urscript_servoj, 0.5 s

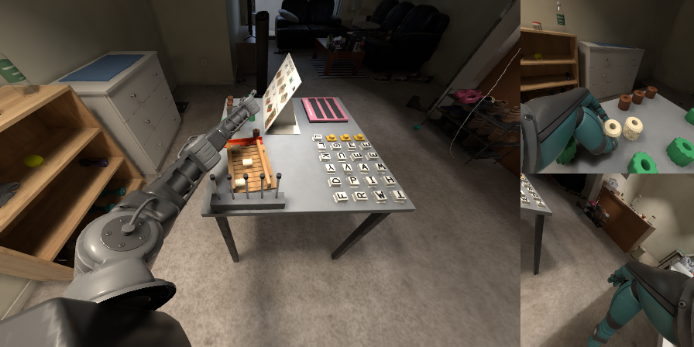R joints 22 114 -15 133 88 -52 43, 433 -365 163, 0 0 -100, 100 0 0, 96, tips 15 -12 123, 21 106 124, 4 106 125, -13 107 122. L joints 55 57 -26 33 2 -72 127, 488 908 37, 40 50 -76, 78 -63 0, 17, tips 15 -23 124, 16 -67 125, 6 -44 65, -10 -42 57. Torso joints 225. Base. Head 63 49. Camera 196 70 557, 30 59 -75, 89 -45 0
servoj([0.3903, 1.9880, -0.2554, 2.3126, 1.5374, -0.9147, 0.7527]) # right
rq_move(0) # right
set_thumb([0.015, -0.012, 0.123]) # right
set_index([0.021, 0.106, 0.124]) # right
set_middle([0.004, 0.106, 0.125]) # right
set_ring([-0.013, 0.107, 0.122]) # right
servoj([0.9653, 0.9957, -0.4452, 0.5754, 0.0434, -1.2548, 2.2208]) # left
rq_move(209) # left
set_thumb([0.015, -0.023, 0.124]) # left
set_index([0.016, -0.067, 0.125]) # left
set_middle([0.006, -0.044, 0.065]) # left
set_ring([-0.010, -0.042, 0.057]) # left
set_torso([0.225])
set_base([0.000, 0.000, 0.0000])
set_head([1.1002, 0.8504])

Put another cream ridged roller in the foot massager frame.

servoj([0.9095, 1.0980, -0.3977, 0.8414, 0.1128, -1.4630, 2.0909]) # left
rq_move(248) # left
set_thumb([0.016, -0.038, 0.121]) # left
set_index([0.017, -0.054, 0.122]) # left
set_middle([0.006, -0.045, 0.063]) # left
set_ring([-0.010, -0.043, 0.055]) # left
set_base([0.000, 0.000, -0.0002])
set_head([1.0981, 0.8505])
